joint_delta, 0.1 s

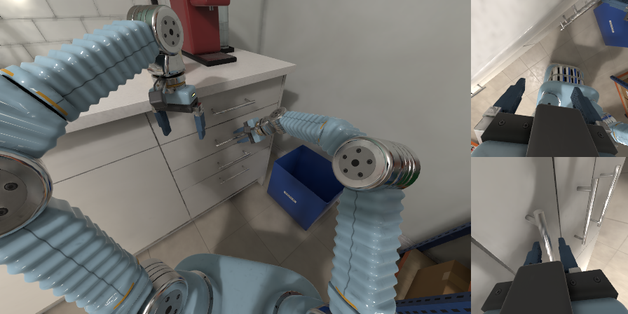R joints -21 40 -1 80 35 37 30, 636 97 658, 30 73 -62, -46 -46 -76, 36. L joints -17 2 5 81 -19 104 19, 394 219 835, 0 0 -100, 0 -100 0, 94. Torso joints 184. Camera 54 14 1092, 71 12 -69, 17 -99 0

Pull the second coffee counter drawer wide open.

R500503501499501496499500
